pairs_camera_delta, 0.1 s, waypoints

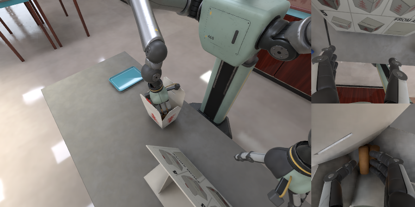R 37 19 763, 23 57 79, 26 74 -61, 32, tips 0 -26 145, 23 24 146, 0 24 146, -23 24 147. L 288 200 416, 4 61 79, -62 -60 50, 126, tips 0 76 145, 23 -74 147, 0 -74 147, -23 -74 147. Base. Camera 1531, -4 -62 -79

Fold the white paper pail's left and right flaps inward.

R: position x=-1 y=-8 z=-9 grip=-1 thumb thumb_x=+0 thumb_y=+0 thumb_z=+0 index index_x=+0 index_y=+0 index_z=+0 middle middle_x=+0 middle_y=+0 middle_z=+0 ring ring_x=+0 ring_y=+0 ring_z=+0 | L: position x=+0 y=+0 z=+0 rotation rx=-0.1 ry=+0.0 rz=+0.0 | base forward=+0 left=+1 turn_left=+0.0
